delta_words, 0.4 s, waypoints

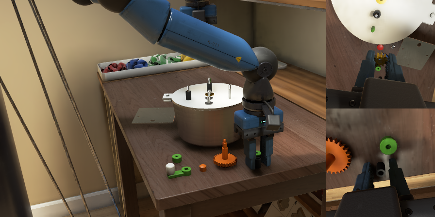R 183 430 745, 0 100 0, 96 0 26, 28. L 84 229 1013, 1 100 -1, -100 1 3, 21. Base. Camera 447, -3 36 93, 100 8 0

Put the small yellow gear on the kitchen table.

R left 2 up 43 away 3 cw 2 L left 17 down 17 away 116 ccw 6 tipleft 1 close 21 B500500500
